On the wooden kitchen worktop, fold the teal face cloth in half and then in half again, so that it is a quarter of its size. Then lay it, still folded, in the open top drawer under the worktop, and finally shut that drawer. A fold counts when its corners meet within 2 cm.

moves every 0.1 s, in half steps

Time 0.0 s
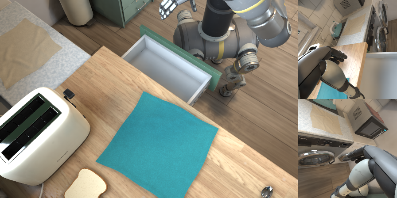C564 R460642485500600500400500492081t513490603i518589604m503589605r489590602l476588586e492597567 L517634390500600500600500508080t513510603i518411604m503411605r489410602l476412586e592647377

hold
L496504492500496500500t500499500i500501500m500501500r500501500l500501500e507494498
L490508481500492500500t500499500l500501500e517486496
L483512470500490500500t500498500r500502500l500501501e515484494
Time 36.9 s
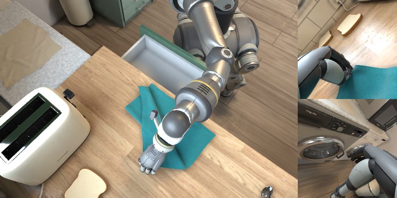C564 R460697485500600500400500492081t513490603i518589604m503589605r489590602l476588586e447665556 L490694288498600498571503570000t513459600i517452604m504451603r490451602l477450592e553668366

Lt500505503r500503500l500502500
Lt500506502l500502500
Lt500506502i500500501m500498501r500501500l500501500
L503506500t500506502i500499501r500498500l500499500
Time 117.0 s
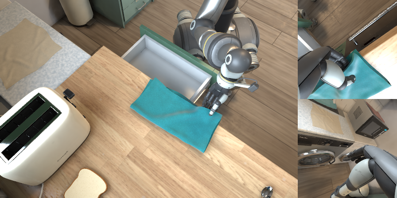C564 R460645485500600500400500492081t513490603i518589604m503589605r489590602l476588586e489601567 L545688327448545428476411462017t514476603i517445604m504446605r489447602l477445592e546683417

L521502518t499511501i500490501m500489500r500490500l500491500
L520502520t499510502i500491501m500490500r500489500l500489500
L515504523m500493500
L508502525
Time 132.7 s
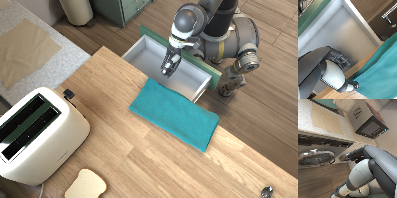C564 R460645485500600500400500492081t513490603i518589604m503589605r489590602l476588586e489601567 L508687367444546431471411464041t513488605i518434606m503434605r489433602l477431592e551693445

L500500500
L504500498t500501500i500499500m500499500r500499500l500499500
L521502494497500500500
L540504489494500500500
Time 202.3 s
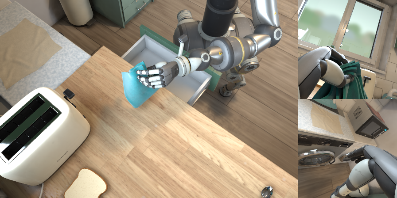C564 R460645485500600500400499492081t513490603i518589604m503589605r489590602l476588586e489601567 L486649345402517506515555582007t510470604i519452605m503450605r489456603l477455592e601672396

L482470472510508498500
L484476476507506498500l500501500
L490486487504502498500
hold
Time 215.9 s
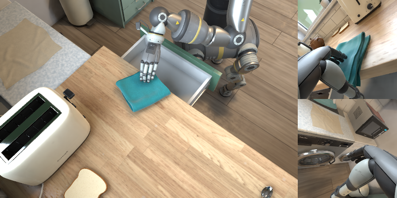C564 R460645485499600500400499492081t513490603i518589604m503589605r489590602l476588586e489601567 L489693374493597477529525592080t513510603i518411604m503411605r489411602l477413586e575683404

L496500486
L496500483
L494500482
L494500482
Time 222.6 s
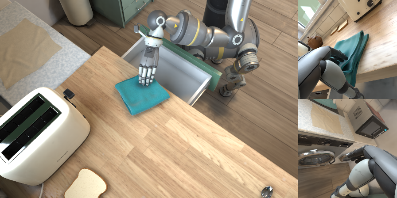C564 R460645485500600500400499492081t513490603i518589604m503589605r489590602l476588586e489601567 L488694371494598480529521593080t513510603i517416606m503411605r489411602l477413586e573683404

hold
Li500507501
Li500507501
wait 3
Li500506501
Lm500499500
Lm500499501
hold
hold
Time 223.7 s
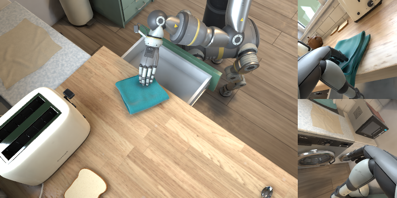C564 R460645485499600500400499492081t513490603i518589604m503589605r489590602l476588586e489601567 L488694371493598479529522593080t513510603i518420606m504411605r489411602l477413586e573683404

hold
Lm500498500
Li501506501
hold
Lm500499499
hold
Li500506501
hold
hold
hold
hold
hold
hold
hold
hold
Lm499499500
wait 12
Lm500500501
hold
hold
Li500505501
Lm500500499
hold
hold
hold
hold
hold
Li500504500
hold
hold
hold
hold
Li500505501
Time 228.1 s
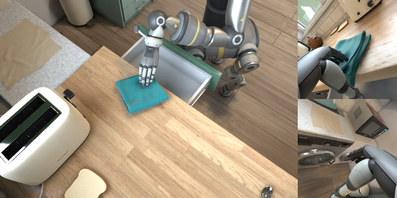C564 R460645485499600500400499492081t513490603i518589604m503589605r489590602l476588586e489601567 L488694371493598479529522593080t513510603i517420606m503411605r489411602l477413586e573683404

Lm500499500
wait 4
Lm501500501
hold
hold
Lm500499500
hold
hold
Li499505501
hold
Lm500499499
Li500505501
hold
hold
Li500504501
hold
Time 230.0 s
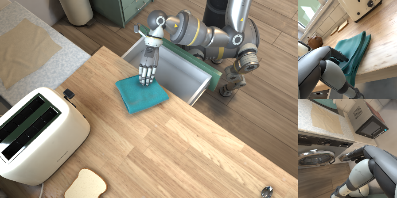C564 R460645485499600500400499492081t513490603i518589604m503589605r489590602l476588586e489601567 L488694371493598479529522593080t513510603i517420607m504411605r489411602l477413586e573683404

hold
L500502497503502500500i500503500
L498502493i500502500m500500501
L497502487i501500499
L496502486i501499500
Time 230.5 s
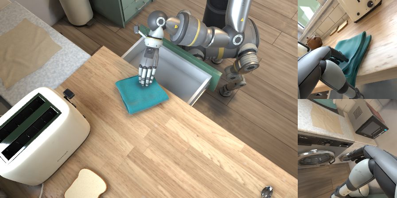C564 R460645485499600500400499492081t513490603i518589604m503589605r489590602l476588586e489601567 L488693370493598480530521593080t513510603i517421606m504411606r489411602l477413586e573682404

L496502483
L496502483
L496502483m499500499
L496504483
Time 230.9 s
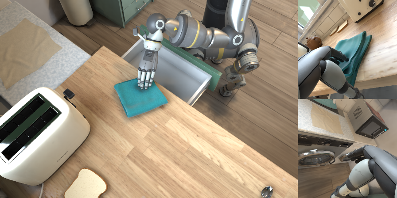C564 R460645485499600500400499492081t513490603i518589604m503589605r489590602l476588586e489601567 L487693367493598480530521593080t513510603i518420607m503411606r489411602l477413586e572682403

L496504486i500499499e498494490
L496502492
L498498496500500500500
L498492499497500500500i500499500
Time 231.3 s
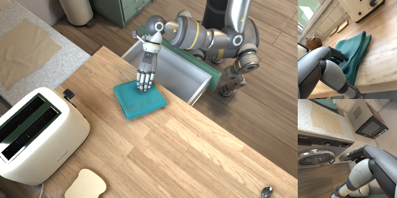C564 R460645485500600500400499492081t513490603i518589604m503589605r489590602l476588586e489601567 L486693365493598480530521593080t513510603i518420606m503411605r489411602l477413586e572681401

L502486501493500502500i500500501m501501500
L500482506492500504500
L504480511491502505500i500497499m501500500
L505482512489502504500i500494498
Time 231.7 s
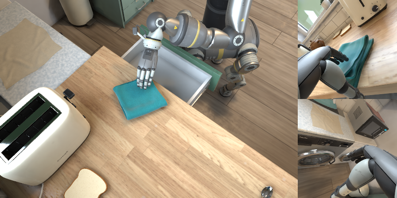C564 R460645485500600500400499492081t513490603i518589604m503589605r489590602l476588586e489601567 L487690366491596475529527592080t513510603i518419606m504412605r489411602l477413586e573681401

L507486514489504504500i500493498
L504490511490504502500
L502494507
L502498501497502500500
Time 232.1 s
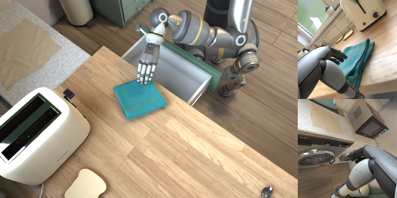C564 R460645485499600500400499492081t513490603i518589604m503589605r489590602l476588586e489601567 L488687368488594469531533589080t513510603i518412604m504411605r489411602l477413586e575681401

hold
hold
hold
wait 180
L499500502500498500500t500497501i500502501m500503501r500502500l500502501
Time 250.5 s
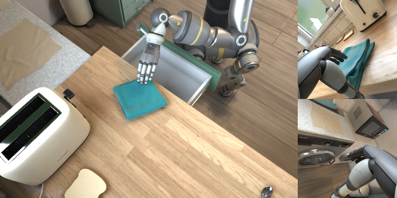C564 R460645485500600500400499492081t513490603i518589604m503589605r489590602l476588586e489601567 L488687368488594468531534589080t513510603i518412604m504411605r489411602l477413586e576681401

L499498504496494502500t500498501m500502501l500501501
L496494507489490504500t500497501i500503501m500503500r500503500l500502501
L495492509486490504500
L494492510485490503500t500497500i500501500
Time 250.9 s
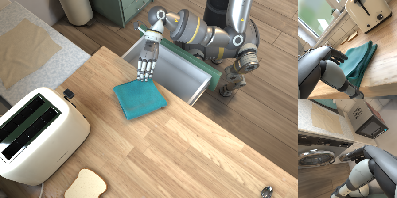C564 R460645485500600500400499492081t513490603i518589604m503589605r489590602l476588586e489601567 L487686369488591460525541588079t513507604i518415605m504415605r489414602l477417588e574682403

L495494512485488503500t500497500i500502500m500503500r500503500l500501500
L497494510486488504500t500495501m500502500r500505500l499502501
L496494507486488504500t500499500i500501500r500501500
L496496505485488503500t500496500i500503500m500504500r500502500l499501500
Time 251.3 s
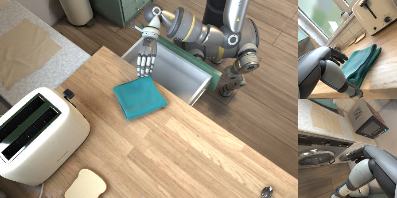C564 R460645485499600500400499492081t513490603i518589604m503589605r489590602l476588586e489601567 L486684371490586450516551584073t513503605i517417605m504417605r489417602l477420590e571683405

L495498503482486503500i500504500m500505500r500504500
L495498503482486503500t500496500i500504500m500505500l500501501e481500505
L495498503483486501500t500497500i500504500m500504500r500505500e481498505
L496500502484486500500t500497500i500501500m500501500r500505500l500502501
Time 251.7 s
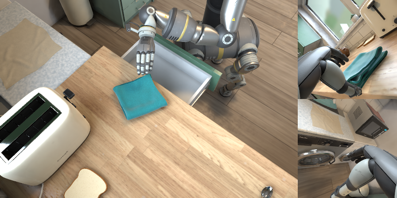C564 R460645485499600500400499492081t513490603i518589604m503589605r489590602l476588586e489601567 L485684371495578438506562578063t513498605i517422606m504423605r489422602l477422591e567683406

L494502500484486500500t500492500i500503500m500502500l500502501e480510520
L494504498483488501500t500498500i500502500m500503500r500502500l500503501e480516530
L494504495484488500500t500497500i500504500m500505500r500503500e483512527
L496504492484488500500t500498500i500504500m500505500r500504500l500503500e481508526
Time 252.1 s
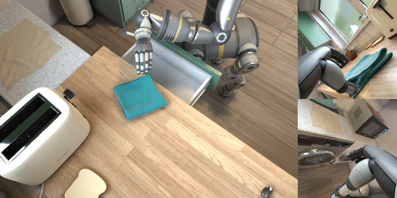C564 R460645485499600500400499492081t513490603i518589604m503589605r489590602l476588586e489601567 L484684370501571429499571571055t513494605i517425606m504426605r489427602l477425592e563686411

L495504491486488501500t500497500i500504500m499504500e481508523
L495506491487488500500t500496500i500504500m499504500r500504500l500503500e479506519
L493506489487488497500i500504500m500503500e480502512
L496504489488490498500t500496500i500502500m500501500
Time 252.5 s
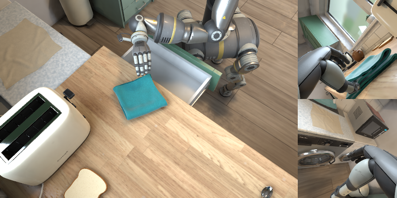C564 R460645485500600500400500492081t513490603i518589604m503589605r489590602l476588586e489601567 L483685368508563423494577563047t513490605i517430606m503431605r489431602l477429592e558687415

L498502493493494499500t499500500m500501500
Lt500498500i500501500m500501500
Lt500501500
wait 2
L503498497499500502500
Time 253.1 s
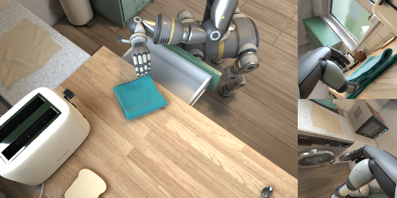C564 R460645485500600500400499492081t513490603i518589604m503589605r489590602l476588586e489601567 L483685367509562422493579561045t513490605i517431606m503432605r489431602l477429592e557687415

L504498493
L506498490497500500500
L506498490
L506498490498500499500
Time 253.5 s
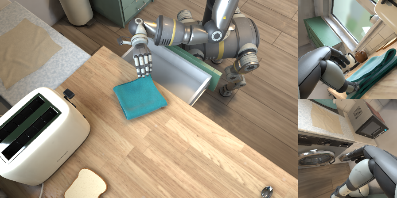C564 R460645485500600500400500492081t513490603i518589604m503589605r489590602l476588586e489601567 L484684365509560421493580560045t513490605i517431606m503432605r489431602l477429592e558686414

L506500490498500499500
L506500490497500500500
L506500490497500500500
L506500490
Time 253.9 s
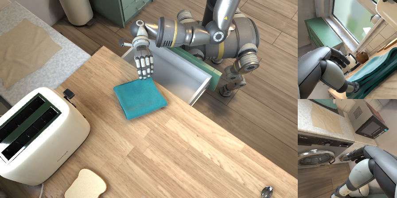C564 R460645485500600500400500492081t513490603i518589604m503589605r489590602l476588586e489601567 L486684363509559420493581559046t513490605i517431606m503432605r489431602l477429592e560686413

L509500489
L509500489497500500500
L508500491
L505500491
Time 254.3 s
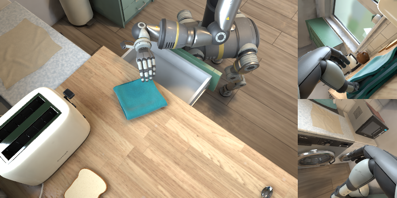C564 R460645485500600500400499492081t513490603i518589604m503589605r489590602l476588586e489601567 L487684361509558419493581558046t513490605i517431606m503432605r489431602l477429592e561686412

L504500493
L504500495
hold
hold
hold
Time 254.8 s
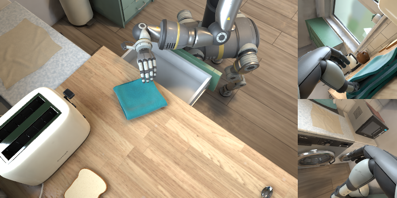C564 R460645485500600500400499492081t513490603i518589604m503589605r489590602l476588586e489601567 L488684360509558419493581558046t513490605i517431606m503432605r489431602l477429592e562686411

L500496497
L500494494
L501492496
L501492496
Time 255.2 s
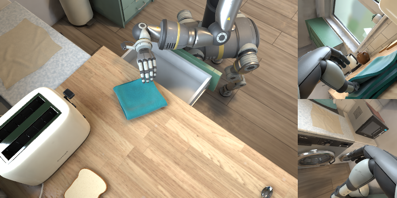C564 R460645485500600500400499492081t513490603i518589604m503589605r489590602l476588586e489601567 L488683359509558419493581558046t513490605i517431606m503432605r489431602l477429592e562685411

L501490496
L500490497
L500490500
L500488500
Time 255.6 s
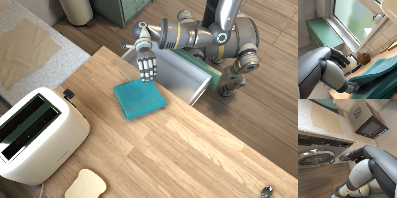C564 R460645485500600500400500492081t513490603i518589604m503589605r489590602l476588586e489601567 L488681359509558419493581558046t513490605i517431606m503432605r489431602l477429592e562685410

L500488500
L500490500
L500494500
hold
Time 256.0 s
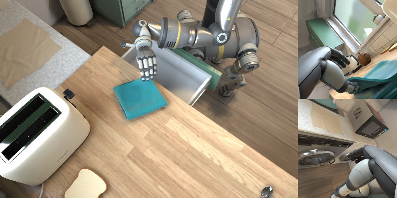C564 R460645485500600500400499492081t513490603i518589604m503589605r489590602l476588586e489601567 L488679359509558419493581558046t513490605i517431606m503432605r489431602l477429592e562685410

hold
L502502501500498497500t500499500i500502500m500502500r500502500l500501500
L500504503t500495500i500505500m500505500r500505500l500505500
L499506504r500505500
L500506506t500494500i500506500m500506500r500506500l500505500
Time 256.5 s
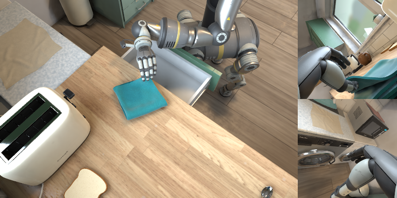C564 R460645485500600500400499492081t513490603i518589604m503589605r489590602l476588586e489601567 L488680359511558419493582557038t513487605i517435606m503436605r489435602l477433592e561685410

L502508504t500493500i500506500m500505500r500505500l500506500
L502508504i500507500m500506500r500506500l500506500
L500508503t500493500i500506500m500507500r500505500l499507500
L499508504i500506500m500505500r500505500
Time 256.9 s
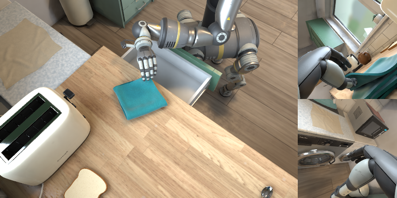C564 R460645485500600500400499492081t513490603i518589604m503589605r489590602l476588586e489601567 L489681360511558419493582557024t513480605i517443606m503443605r489442602l477440592e562685411

L500506506t500495500i500506500m500505500r500505500l500505500
L500506506t500495500i500506500m500505500r500505500l500505500
L499506504t500495500i500506500m500505500r500505500l500505500
L497506503t500494500i500506500m500505500r500505500l500505500
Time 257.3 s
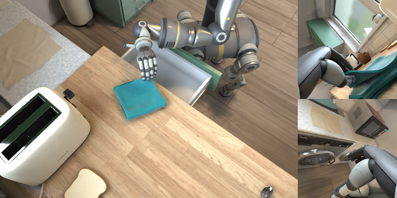C564 R460645485500600500400499492081t513490603i518589604m503589605r489590602l476588586e489601567 L488683361511558419493582557011t513474605i517450606m503449605r489448602l477446592e562686412

L499504502t500494500i500507500m500505500r500505500l500505500
Lt500494500i500507500m500505500r500506500l500505500
Lt500494500i500507499m500505500r500506500l500505500
Lt500493500i500507498m500505500r500506500l500506500
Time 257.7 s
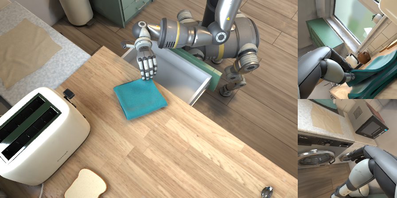C564 R460645485500600500400499492081t513490603i518589604m503589605r489590602l476588586e489601567 L488683361511558419493582557002t513469606i517456606m503455605r489455602l477452592e562686412

Lt500491499m500505500r500506500l500506500
Lt500495499m500506500r500506500l500506500
Lt501489497i500507498m500504499
Lt502482494i499510496m501505497
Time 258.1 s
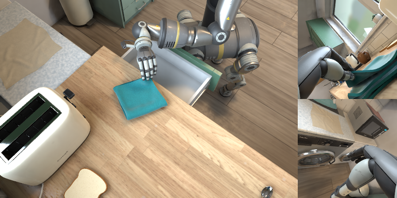C564 R460645485500600500400499492081t513490603i518589604m503589605r489590602l476588586e489601567 L488683361511558419493582557000t512469606i518457606m503458607r489461603l476459592e562686412

Lt502475492i498512495m501506496
L500502503500502500500i498512495
L499502507t503476492
L498502509
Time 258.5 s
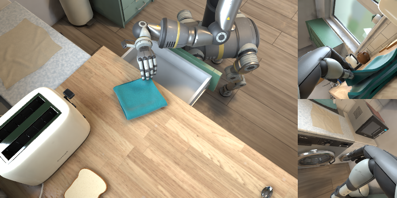C564 R460645485500600500400499492081t513490603i518589604m503589605r489590602l476588586e489601567 L488684362510558419494582558000t512467606i519457606m503457607r489462603l477460592e562686412

L496502507
L496502507
L496502507
L496502507
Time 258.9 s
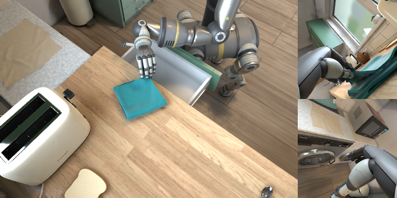C564 R460645485500600500400499492081t513490603i518589604m503589605r489590602l476588586e489601567 L488684364510558419494582558000t512466606i520457606m503457607r489462603l477460592e561687413

L496504507
L498506506
L498506506
L498506506
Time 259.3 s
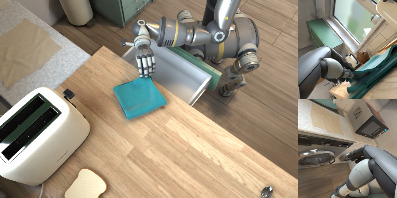C564 R460645485500600500400499492081t513490603i518589604m503589605r489590602l476588586e489601567 L487685365510558419494582558000t512466606i520457606m503457607r489462603l477460592e561687414

L498506506
L498506506e500498497
L498506506
hold
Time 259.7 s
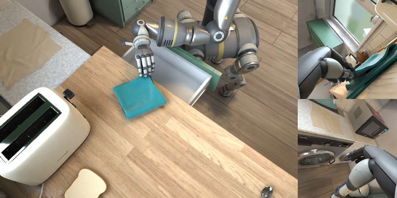C564 R460645485499600500400499492081t513490603i518589604m503589605r489590602l476588586e489601567 L486686366510558419494582557000t512466606i520457606m503457607r489462603l477460592e561687414

L500502500502500501500
hold
hold
hold
L500502497t502482494i496510496m500507497r500499500
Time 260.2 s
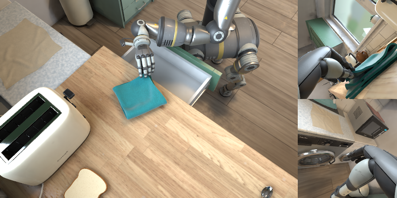C564 R460645485500600500400500492081t513490603i518589604m503589605r489590602l476588586e489601567 L486686366509558419493581558000t512466606i520457606m503457607r489462603l477460592e561687414

L500502497498500499500t501492497i497504498m500502498r500495500l500496500
L501500496t501495499i498503499m500503499r500497500l500498500
L503498497t501499498i499500499m501499498r500495500l499495500
L505498497t502497498i499501499m501500498r500498500l500497500
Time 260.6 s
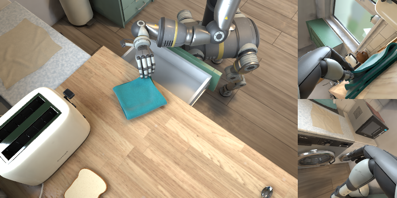C564 R460645485500600500400500492081t513490603i518589604m503589605r489590602l476588586e489601567 L487686365510558419494582557000t511467606i518456606m503456606r489458602l476456592e561687414

L507498498t502500497i499497499m501497498r500495500l500495500
L508496499t502497497i500500499m500500499r500498500l500498500
L510494501t502501498i500496499m500496500r500496500l500496500
L512492502t502505498i500493499m500493500r500493500l500494500e511506509
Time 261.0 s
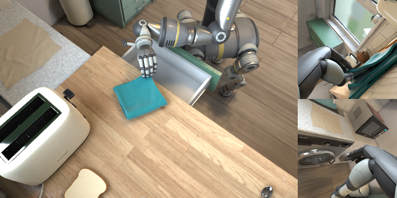C564 R460645485500600500400500492081t513490603i518589604m503589605r489590602l476588586e489601567 L489686365510558419494582557002t513468603i518453605m504453605r489454602l477452592e562687413

L512494502t502510499i499489499m500488500r500492500l500493500e509510518
L509498505t500512501i500489500m500489500r500492500l500491500e509510518
L508498506t499512502i500490501m500490501r500491500l501491500e507508511
L508498506t499511502i501491501m500491501r500490500l500489500
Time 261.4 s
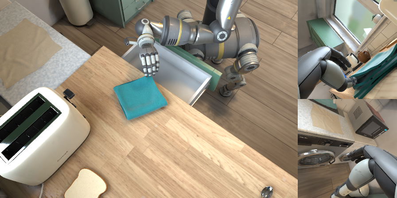C564 R460645485500600500400500492081t513490603i518589604m503589605r489590602l476588586e489601567 L491685366510558419494582558028t513481604i517440605m504440605r489443602l477441592e564689417

L508500509t499510501i500491501m500491500r500489500l500489500
L509502511m500494500r500491500l500491500
L511502512
L508500512i500499500
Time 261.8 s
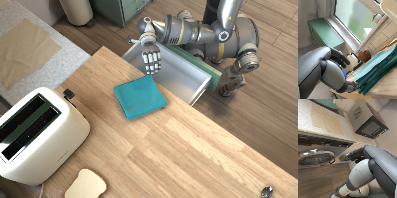C564 R460645485500600500400499492081t513490603i518589604m503589605r489590602l476588586e489601567 L493685368510558419494582557044t512489605i517432605m504433605r489433602l477430592e566689417

L507500516
L507500519e506508521
L509500518e505512528
L507500516e505510525
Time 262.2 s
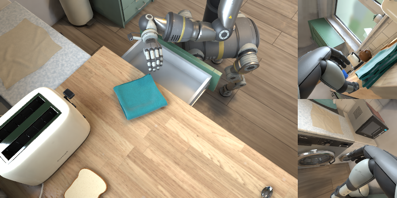C564 R460645485500600500400499492081t513490603i518589604m503589605r489590602l476588586e489601567 L494685372510558419494582558044t512489605i517432605m504433605r489432602l477430592e568691421

L504500517e504508517
L503500513
L502500507
L500500503
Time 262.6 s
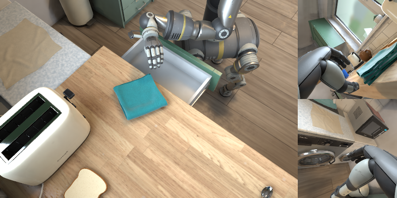C564 R460645485500600500400500492081t513490603i518589604m503589605r489590602l476588586e489601567 L495685374510558419494582557044t512489605i517432605m504433605r489432602l477430592e568692423

hold
hold
L498500499503504503500t500501500i500499500m500498500r500498500l500498500
L497502497507510504500
L497504497509512502500t500505500i500495500m500495500r500495500l500496500
